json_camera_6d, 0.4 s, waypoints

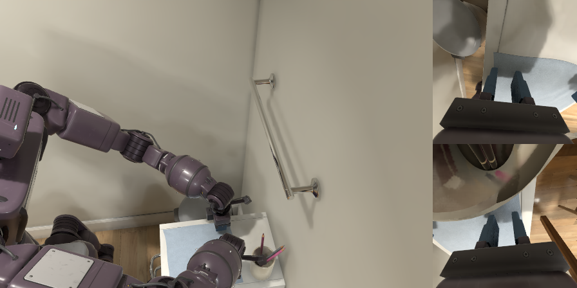R 39 417 1176, -1 67 74, 18 73 -66, 28. L 13 284 1298, -1 67 74, 19 73 -66, 29. Camera 1173, 1 -68 -73
{"right": {"position": [0.039, 0.417, 1.176], "rotation": [0.984, -0.124, 0.130, 0.180, 0.729, -0.660], "gripper": 0.028}, "left": {"position": [0.013, 0.284, 1.298], "rotation": [0.981, -0.137, 0.136, 0.193, 0.727, -0.659], "gripper": 0.029}}

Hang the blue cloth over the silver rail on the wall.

{"right": {"position": [0.043, 0.432, 1.181], "rotation": [0.984, -0.124, 0.129, 0.179, 0.729, -0.660], "gripper": 0.028}, "left": {"position": [0.013, 0.297, 1.306], "rotation": [0.981, -0.132, 0.141, 0.193, 0.727, -0.659], "gripper": 0.029}}
